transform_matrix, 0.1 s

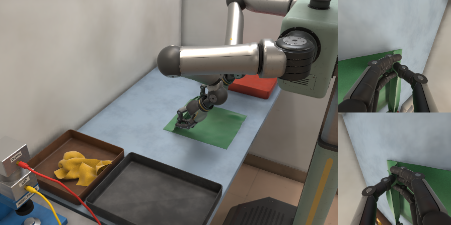R 473 -105 55, 65 0 -76, -76 0 -65, 0, tips 0 -7 145, 23 0 144, 0 12 147, -23 1 146. L 475 130 55, 65 0 -76, 76 0 65, 0, tips 0 6 144, 23 6 144, 0 -11 148, -23 0 145. Base. Camera -46 1226 933, 39 -73 -56, -88 -47 0
right matrix: -0.004 -0.764 0.646 0.473 -1.000 0.004 -0.002 -0.105 -0.001 -0.646 -0.764 0.055; gripper: 0.000; thumb: 0.000 -0.007 0.145; index: 0.023 0.000 0.144; middle: 0.000 0.012 0.147; ring: -0.023 0.001 0.146
left matrix: 0.006 0.764 0.645 0.475 1.000 -0.004 -0.004 0.130 -0.001 0.645 -0.764 0.055; gripper: 0.000; thumb: 0.000 0.006 0.144; index: 0.023 0.006 0.144; middle: 0.000 -0.011 0.148; ring: -0.023 0.000 0.145
base: 0.000 0.000 0.000

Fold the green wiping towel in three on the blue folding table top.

right matrix: -0.003 -0.747 0.665 0.470 -1.000 0.002 -0.003 -0.106 0.001 -0.665 -0.747 0.052; thumb: 0.000 0.003 0.140; index: 0.023 -0.001 0.144; middle: 0.000 0.004 0.144; ring: -0.023 -0.003 0.144
left matrix: 0.007 0.746 0.666 0.472 1.000 -0.007 -0.002 0.130 0.003 0.666 -0.746 0.051; thumb: 0.000 -0.002 0.140; middle: 0.000 -0.001 0.144; ring: -0.023 0.003 0.144
